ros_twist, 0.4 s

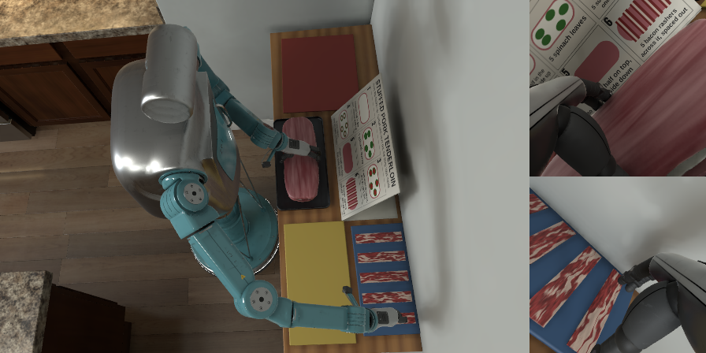R 521 -543 917, 0 0 -100, 100 -7 0, 96, tips 15 -13 123, 21 106 124, 4 106 125. L 360 32 905, 9 4 -99, -99 11 -9, 96, tips 19 25 116, 25 -107 122, 3 -103 123. Base. Camera 288 -636 2367, -4 39 -92, 99 -11 -9

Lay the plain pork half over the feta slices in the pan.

right_twist: {linear: {x: 0.000, y: 0.000, z: 0.000}, angular: {x: 0.00, y: 0.00, z: 0.00}}
right_gripper: {position: 0.096}
right_thumb: {thumb_x: 0.000, thumb_y: 0.000, thumb_z: 0.000}
right_index: {index_x: 0.000, index_y: 0.000, index_z: 0.000}
right_middle: {middle_x: 0.000, middle_y: 0.000, middle_z: 0.000}
left_twist: {linear: {x: 0.002, y: -0.001, z: -0.006}, angular: {x: 0.00, y: 0.00, z: 0.00}}
left_gripper: {position: 0.096}
left_thumb: {thumb_x: 0.000, thumb_y: 0.000, thumb_z: 0.000}
left_index: {index_x: 0.000, index_y: 0.000, index_z: 0.000}
left_middle: {middle_x: 0.000, middle_y: 0.000, middle_z: 0.000}
cmd_vel: {linear: {x: 0.000, y: 0.000}, angular: {z: 0.000}}
